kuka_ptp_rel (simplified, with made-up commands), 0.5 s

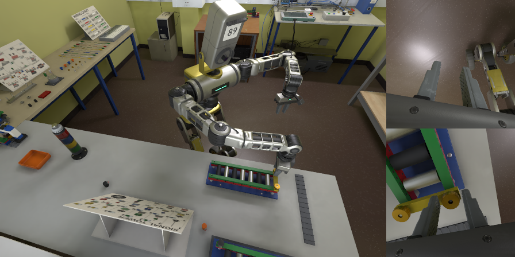R joints 89 0 -93 50 -88 87 -167, 548 5 872, 0 0 -100, -60 80 0, 34. L joints 94 79 -86 130 -85 96 27, 321 300 926, 0 0 -100, -41 -91 0, 30. Torso joints 346. Base. Camera 697 -543 1665, -57 35 -74, 56 83 -4

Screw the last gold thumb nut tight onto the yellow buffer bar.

R: PTP_REL {A1 0.01, A2 0.02, A3 -0.01, A4 0.02, A5 0.02, A6 -0.01, A7 -0.23}
R: GRIP(0.0)
